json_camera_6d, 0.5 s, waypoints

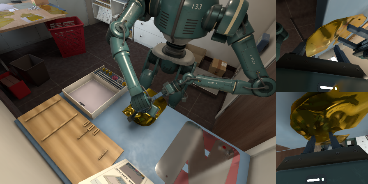R 63 91 703, 26 25 93, -79 -49 36, 45. L 100 38 767, -79 51 34, -40 -1 -91, 85. Base. Camera 1371, 8 -67 -74
{"right": {"position": [0.063, 0.091, 0.703], "rotation": [-0.550, 0.832, -0.071, -0.793, -0.494, 0.356], "gripper": 0.045}, "left": {"position": [0.100, 0.038, 0.767], "rotation": [0.466, 0.858, -0.217, -0.405, -0.012, -0.914], "gripper": 0.085}, "base": [0.000, 0.000, 0.000]}

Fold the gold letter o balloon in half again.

{"right": {"position": [0.063, 0.093, 0.706], "rotation": [-0.544, 0.835, -0.081, -0.801, -0.488, 0.347], "gripper": 0.045}, "left": {"position": [0.105, 0.024, 0.757], "rotation": [0.467, 0.858, -0.217, -0.405, -0.011, -0.914], "gripper": 0.058}, "base": [0.000, 0.000, 0.000]}
